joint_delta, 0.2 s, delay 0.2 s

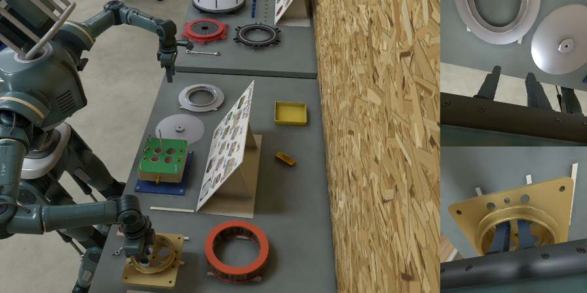R joints 72 76 -81 96 -97 78 20, 441 -443 916, 8 0 -100, 0 100 0, 14. L joints 62 78 -59 118 87 -96 38, 373 360 982, 0 0 -100, 0 -100 0, 43. Torso joints 417. Base. Camera 743 -1135 2019, -8 72 -68, 99 10 -1

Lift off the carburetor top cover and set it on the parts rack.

R460491487468486442483486 L499502500501500502499500 B500500500
